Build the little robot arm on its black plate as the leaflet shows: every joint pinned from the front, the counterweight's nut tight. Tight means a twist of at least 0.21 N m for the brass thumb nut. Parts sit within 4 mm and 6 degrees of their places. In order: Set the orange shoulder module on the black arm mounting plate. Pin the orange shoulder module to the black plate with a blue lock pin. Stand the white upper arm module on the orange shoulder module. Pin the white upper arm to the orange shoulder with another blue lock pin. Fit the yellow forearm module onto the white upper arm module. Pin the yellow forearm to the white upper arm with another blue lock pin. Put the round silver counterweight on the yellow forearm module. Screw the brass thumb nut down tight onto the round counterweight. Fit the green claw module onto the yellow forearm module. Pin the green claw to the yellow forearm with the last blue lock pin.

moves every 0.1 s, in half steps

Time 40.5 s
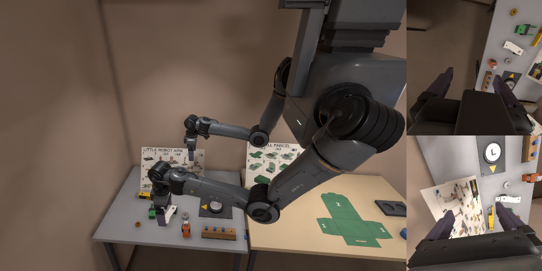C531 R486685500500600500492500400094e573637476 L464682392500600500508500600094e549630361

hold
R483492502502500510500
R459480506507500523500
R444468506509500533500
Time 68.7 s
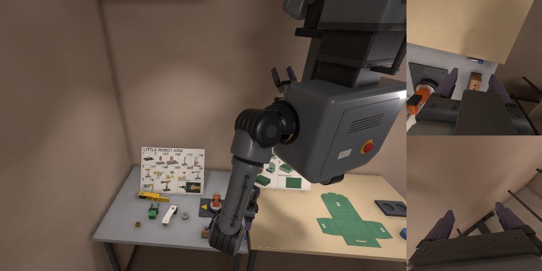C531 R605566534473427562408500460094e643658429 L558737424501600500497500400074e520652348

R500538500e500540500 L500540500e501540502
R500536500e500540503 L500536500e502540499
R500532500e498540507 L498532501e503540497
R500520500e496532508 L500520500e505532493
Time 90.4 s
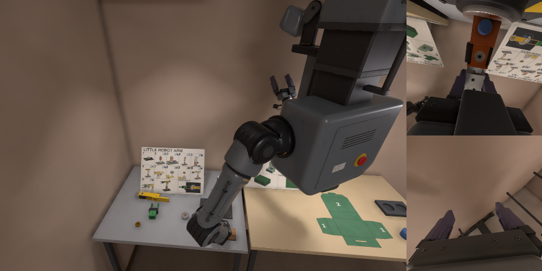C531 R605575534473427563408500460094e643669430 L522726468507499600400500507038e503660361

L498510501
L498510501
L500510500
L500510500
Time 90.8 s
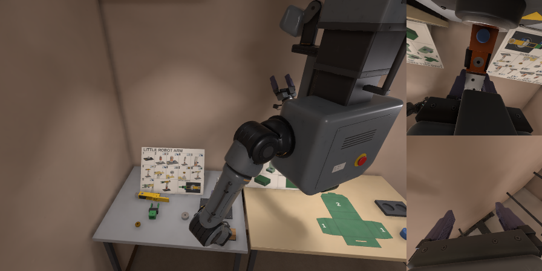C531 R605575534473427563408500460094e643669430 L522728468508499600400500508038e505661362

L500508500
L498504501500500500514
hold
hold
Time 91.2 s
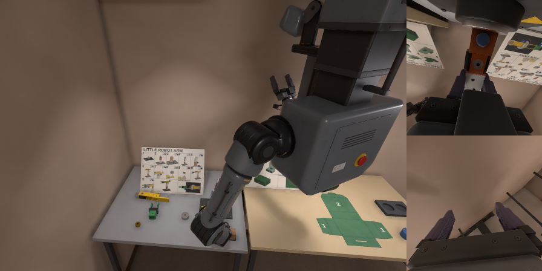C531 R605575534473427563408500460094e643669430 L522729468508499600400500508038e506662363

hold
hold
hold
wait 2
L500500472
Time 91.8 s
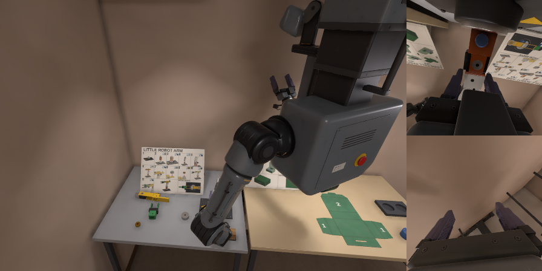C531 R605575534473427563408500460094e643669430 L522729469507499600400500507052e506662363

L496500444497500497500
L494504435482502481500
L494504445465506464488
L495500455456504456500
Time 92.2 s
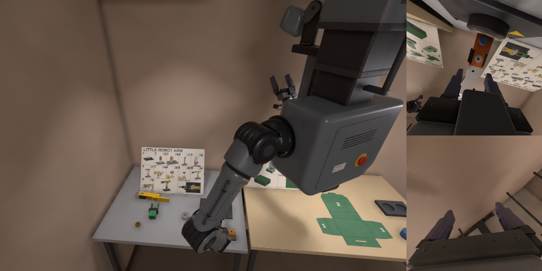C531 R605575534473427562408500460094e643669430 L521730456510512599402515508052e497655353

L496498460452500454500
L497498464451498455500
L495498465451494455500
L492498468449490456500
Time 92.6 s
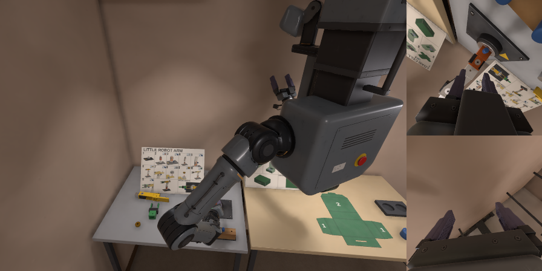C531 R605575534473427562408500460094e643669430 L520729448518543588413549493040e482640347

L495498468447486460500
L493496469448482465500
L492494468448480465500
L490494469446476469500
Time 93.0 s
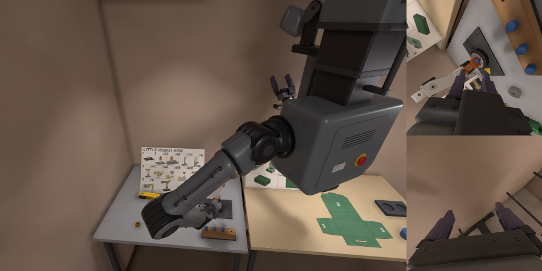C531 R605575534473427562408500460094e643669430 L518728440523570568433562460040e472627347

L492494468446474472500
L494494467446472474500
L491494466443468477500
L488494463442466483500
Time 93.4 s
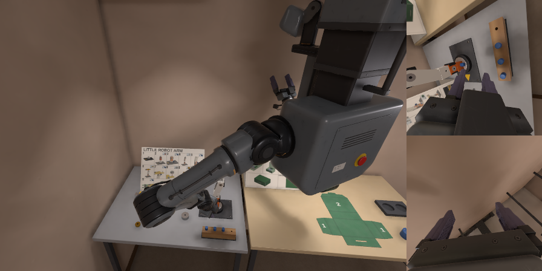C531 R605575534473427563408500460094e643669430 L516727433526588539457547423040e468622351

L490498462443466487500
L494510461444464491500
L499526464447464494500
L508538478459474497500
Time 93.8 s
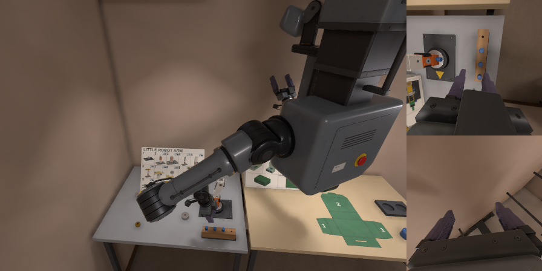C531 R605575534473427563408500460094e643669430 L514729424526596507484512402040e468627359

L512544490473484499500
L510530497
hold
hold
